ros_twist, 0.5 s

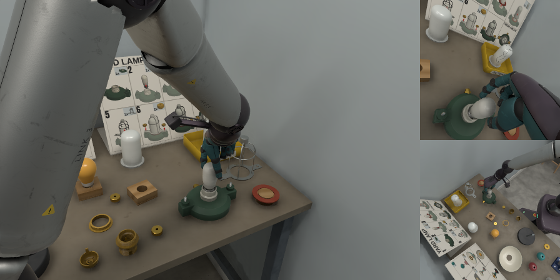R 563 -3 118, 0 0 -100, 87 50 0, 13, tips -3 26 124, 33 64 126, 6 45 70, -10 42 62, -21 40 56. Camera 6 -278 558, 77 39 -50, 48 -87 6

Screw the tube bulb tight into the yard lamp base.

twist: {linear: {x: 0.000, y: 0.000, z: 0.000}, angular: {x: 0.00, y: 0.00, z: 0.00}}
gripper: {position: 0.000}
thumb: {thumb_x: 0.020, thumb_y: 0.010, thumb_z: -0.001}
index: {index_x: -0.012, index_y: -0.014, index_z: -0.004}
middle: {middle_x: 0.000, middle_y: 0.000, middle_z: 0.000}
ring: {ring_x: 0.000, ring_y: 0.000, ring_z: 0.000}
little: {little_x: 0.000, little_y: 0.000, little_z: 0.000}
